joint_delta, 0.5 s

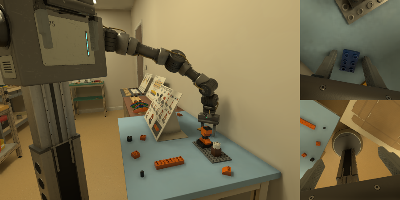R joints 142 21 -109 131 -58 37 -158, 363 -133 487, 0 0 -100, 0 -100 0, 110. L joints 70 40 -121 44 -46 18 16, 539 539 13, 0 0 -100, -100 -2 0, 52. Torso joints 924. Camera 739 -378 439, -53 81 -23, 84 54 -3

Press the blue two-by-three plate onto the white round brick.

L499499500499501500500468
